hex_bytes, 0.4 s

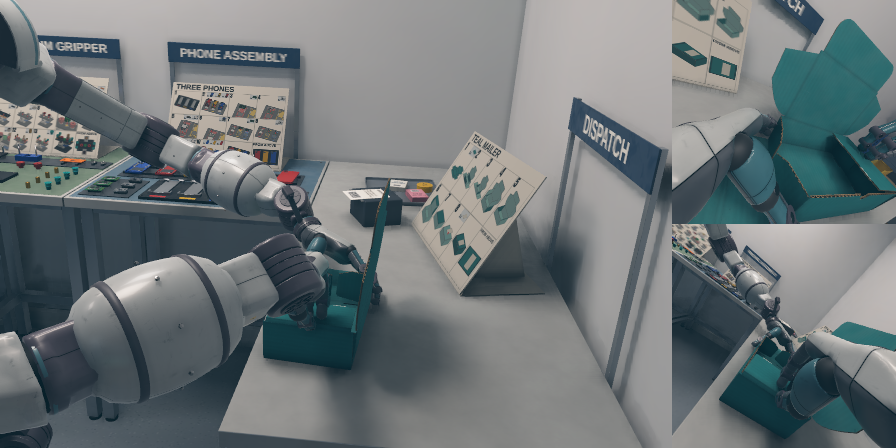R -22 504 893, 16 92 35, 17 -38 91, 5, tips 22 47 152, 29 72 154, 6 72 154. L 6 568 1115, -14 50 -86, -99 -2 15, 119, tips 12 18 149, 32 -158 138, 6 -157 148. Base. Camera 1447, 1 36 93, 100 -4 0

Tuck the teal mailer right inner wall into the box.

8367C580980D7EF82DFC58008008008027EF8098007F18008008008008008008000008127F180A80581B813800813813800800800
